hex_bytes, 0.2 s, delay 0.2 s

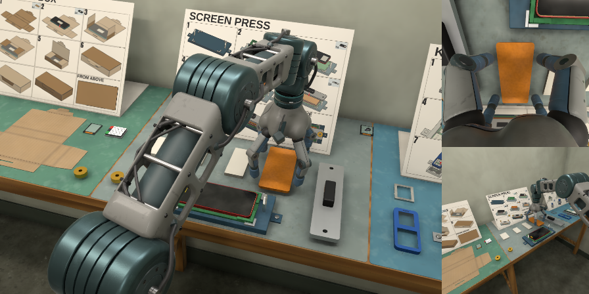R 146 616 767, 0 100 0, -49 0 87, 115, tips 0 -67 157, 66 0 158, 0 67 158, -66 0 157. Camera 647, 1 60 80, 100 -2 0

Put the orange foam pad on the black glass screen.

7FF7FF81F800800800485800800800800800800800800800800800800
